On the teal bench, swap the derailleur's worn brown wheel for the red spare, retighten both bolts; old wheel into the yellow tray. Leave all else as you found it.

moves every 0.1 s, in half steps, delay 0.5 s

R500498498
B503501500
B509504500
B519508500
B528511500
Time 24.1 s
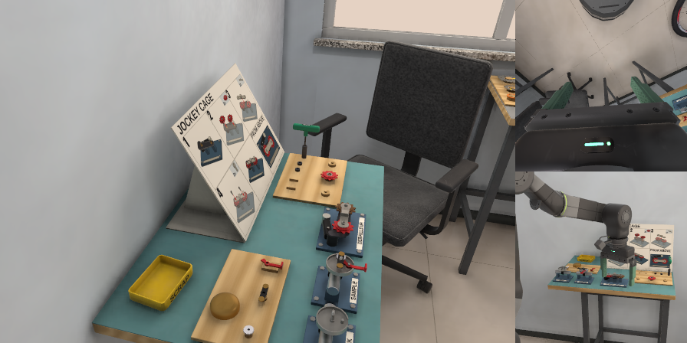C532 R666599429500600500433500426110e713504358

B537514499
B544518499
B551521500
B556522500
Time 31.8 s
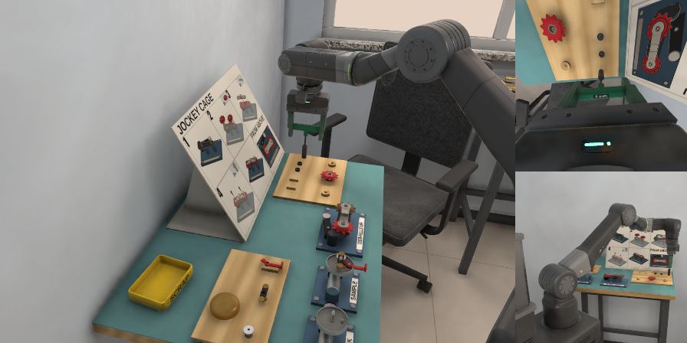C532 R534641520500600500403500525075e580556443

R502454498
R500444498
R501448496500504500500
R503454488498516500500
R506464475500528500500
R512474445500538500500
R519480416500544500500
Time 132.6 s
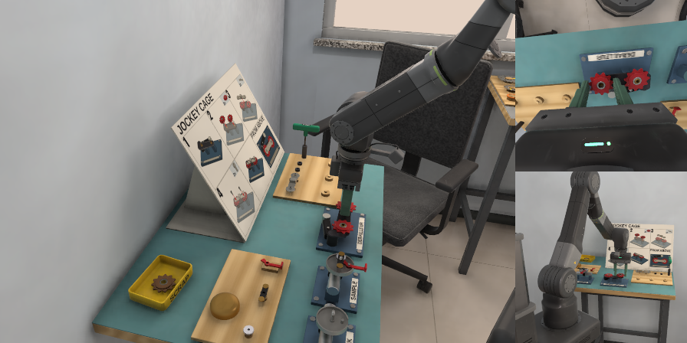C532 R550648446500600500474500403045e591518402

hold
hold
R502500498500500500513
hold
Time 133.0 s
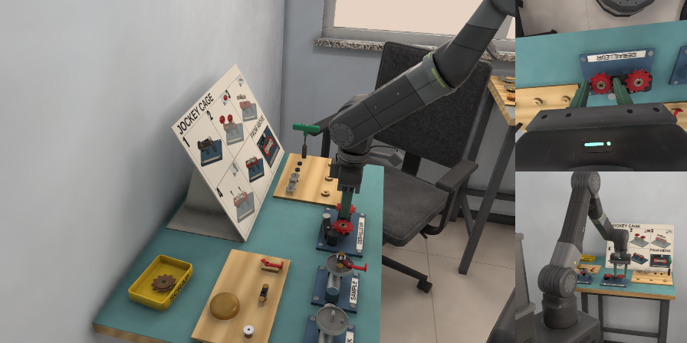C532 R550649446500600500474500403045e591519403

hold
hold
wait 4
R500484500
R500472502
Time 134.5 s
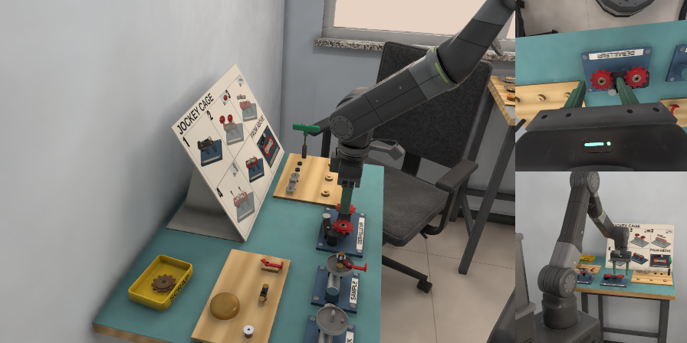C532 R549645447499600500475500403058e592517402

R455502566
R461504555
R467508546
R476510536
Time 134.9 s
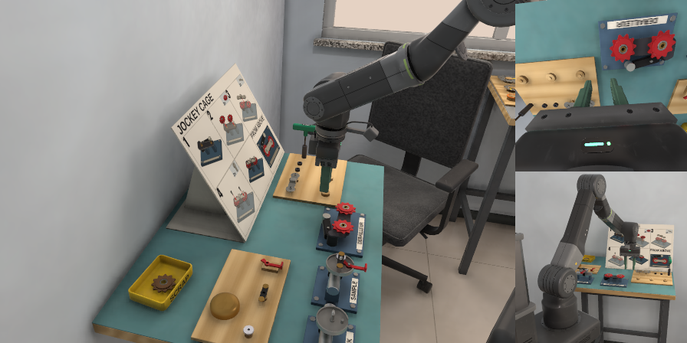C532 R538643462500600500474500403028e586524410

R482512525
R489512514
R495510505
R500504500
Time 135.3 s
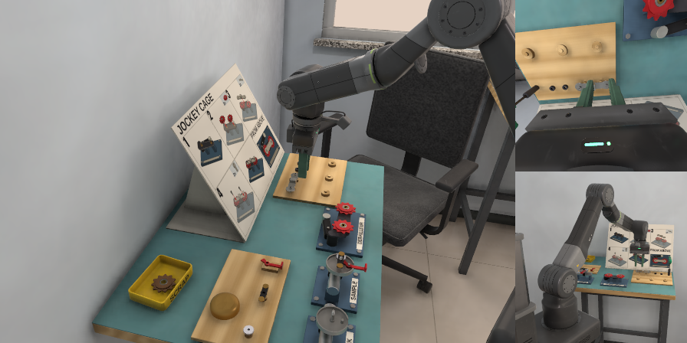C532 R527644477500600500475500403028e579534419

hold
hold
R502512498
R502524498
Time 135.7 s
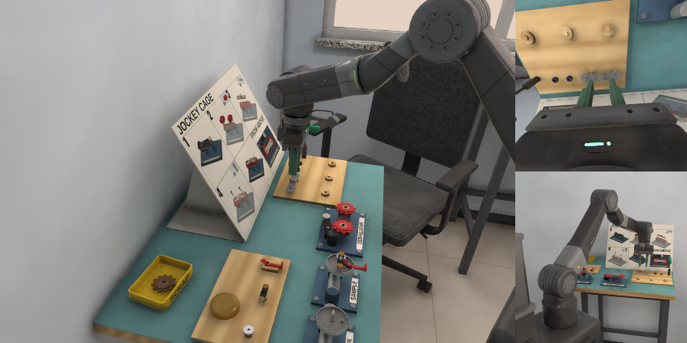C532 R523646483500600500474500403028e575541423

R502528500
R502524500
R502518498
R502512498
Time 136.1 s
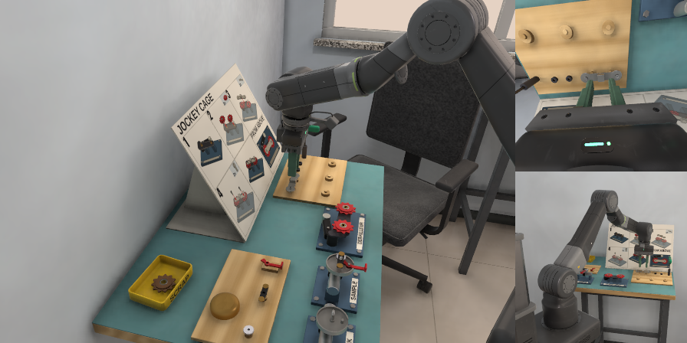C532 R523647483500600500474500403028e575541423

hold
hold
R500498498500500500472
hold
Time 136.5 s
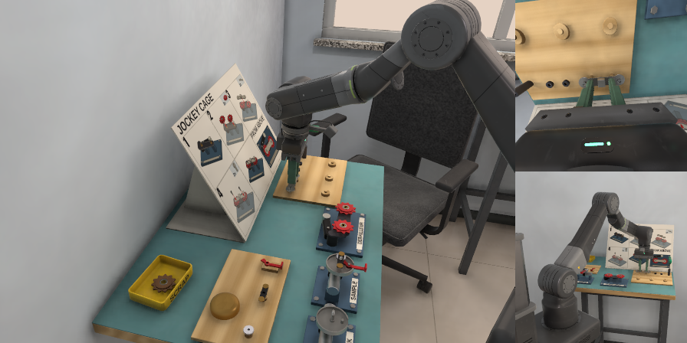C532 R523653483500600500474500403028e574544424

hold
hold
hold
hold
hold
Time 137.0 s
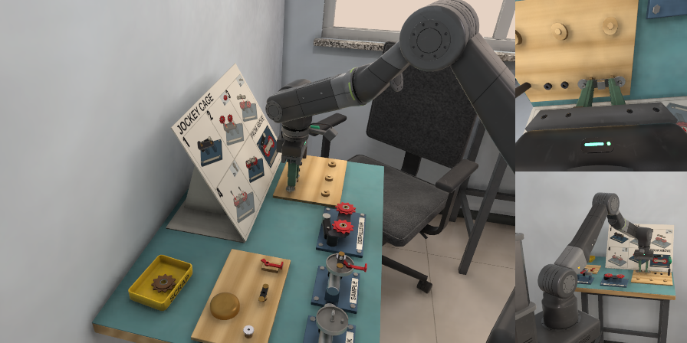C532 R523655483500600500474500403028e573544425

hold
R502488498
R502476498
R503460497
R506450491
R513446476
R521452462
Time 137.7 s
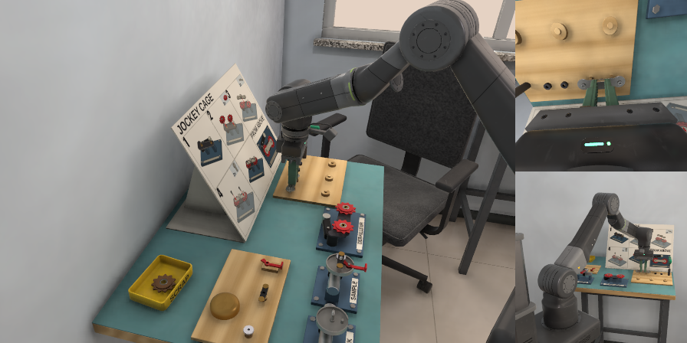C532 R523654483500600500474500403013e573544425

R531464443
R540478429
R547488418
R550496413
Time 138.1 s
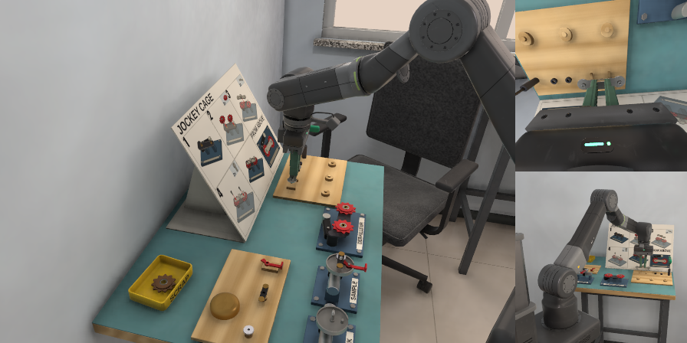C532 R524646482500600500474500403013e576540422

R548498414
R544498422
R540500429
R537500436
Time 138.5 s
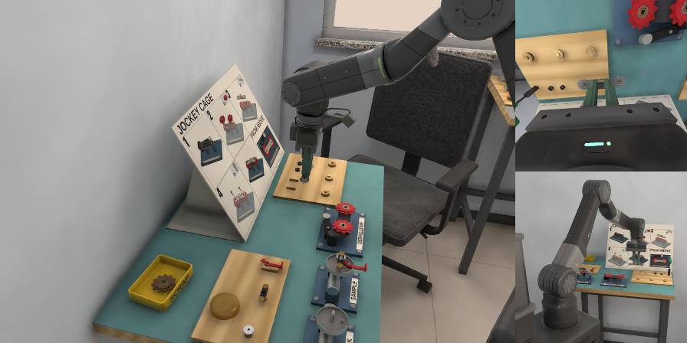C532 R531639469500600500474500403013e582529414

R530504447
R526508457
R520512467
R513514476
